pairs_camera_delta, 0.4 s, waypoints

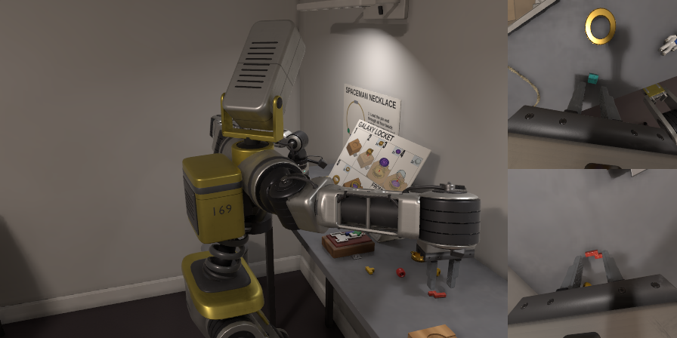R 429 260 997, 4 94 33, -100 7 -6, 36. L 151 105 1499, 5 94 33, -41 32 -86, 26. Base. Camera 636, -4 -94 -33

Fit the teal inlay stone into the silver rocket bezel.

R: position x=+0 y=+0 z=+0 | L: position x=+2 y=+16 z=+7 rotation rx=-0.1 ry=+0.0 rz=+0.0 | base forward=+0 left=+0 turn_left=+0.0
